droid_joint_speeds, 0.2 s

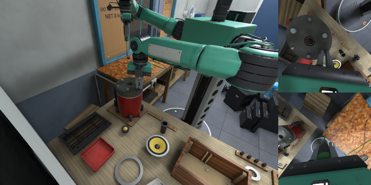R joints 115 57 -88 110 111 -106 -109, 499 -296 401, 0 0 -100, -26 -97 0, 29. L joints 100 24 -96 97 -82 87 125, 579 52 238, 0 0 -100, -80 60 0, 8. Torso joints 605. Base. Camera 837 516 602, -39 -69 -61, -88 46 4

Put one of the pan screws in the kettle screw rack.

[0.00, 0.00, 0.00, 0.00, 0.00, 0.00, 0.00, 1.00, 0.02, 0.01, 0.02, 0.00, 0.03, 0.03, 0.00, 1.00, 0.000, 0.000, 0.000, 0.00]
